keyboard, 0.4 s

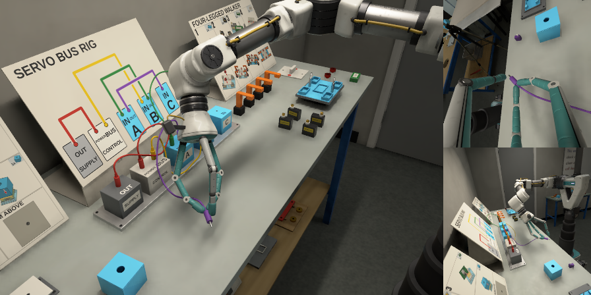R -36 529 533, 12 76 -64, -36 63 68, 20, tips 0 -35 200, 8 2 195, -6 1 195. Base. Camera 610, 0 57 82, 100 1 0

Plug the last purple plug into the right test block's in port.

> d18 r31 w91 i12 q4 j15 x1
